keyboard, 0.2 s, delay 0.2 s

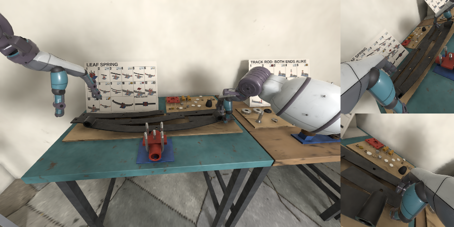R 274 368 582, 0 100 0, -8 0 100, 48, tips 21 24 153, 30 92 155, 6 92 154. L -311 199 410, 0 100 0, -35 0 -94, 119, tips 21 14 152, 30 -130 154, 6 -130 154. Base. Head -4 31. Camera 403, 0 52 86, 100 0 0

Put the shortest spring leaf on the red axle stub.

R> x4 thumb 0 3 0 index 0 -4 0 middle 0 -4 1
